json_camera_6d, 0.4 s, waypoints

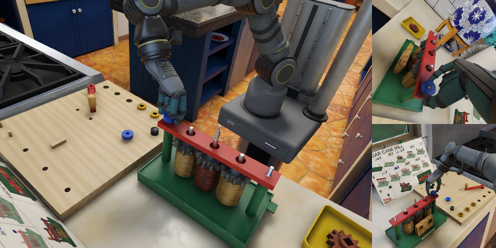R -34 -19 526, -12 79 61, 54 56 -63, 20, tips 6 17 105, 18 62 105, 5 37 62. Base. Camera 471, 11 -79 -61
{"arm": {"position": [-0.034, -0.019, 0.526], "rotation": [0.834, -0.255, 0.489, 0.540, 0.562, -0.627], "gripper": 0.020, "thumb": [0.006, 0.017, 0.105], "index": [0.018, 0.062, 0.105], "middle": [0.005, 0.037, 0.062]}, "base": [0.000, 0.000, 0.000]}

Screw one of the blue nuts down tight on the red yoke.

{"arm": {"position": [-0.034, -0.019, 0.526], "rotation": [0.834, -0.255, 0.489, 0.540, 0.562, -0.627], "gripper": 0.000, "thumb": [0.001, 0.033, 0.105], "index": [0.024, 0.046, 0.103], "middle": [0.005, 0.037, 0.062]}, "base": [0.000, 0.000, 0.000]}
